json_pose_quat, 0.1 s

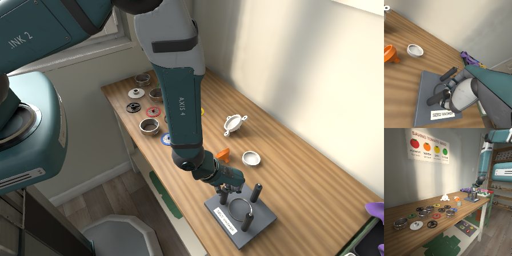R 498 -183 98, 0 0 -100, 91 -41 0, 7, tips 11 30 124, 17 60 125, 6 45 70. Camera 258 -436 718, 30 62 -72, 90 -43 0
{"arm": {"position": [0.498, -0.183, 0.098], "rotation": [0.001, 0.840, 0.542, -0.001], "gripper": 0.007, "thumb": [0.011, 0.030, 0.124], "index": [0.017, 0.060, 0.125], "middle": [0.006, 0.045, 0.070]}}

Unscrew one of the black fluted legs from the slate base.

{"arm": {"position": [0.498, -0.184, 0.098], "rotation": [0.001, 0.840, 0.542, -0.002], "gripper": 0.013, "thumb": [0.011, 0.025, 0.124], "index": [0.019, 0.065, 0.125]}}
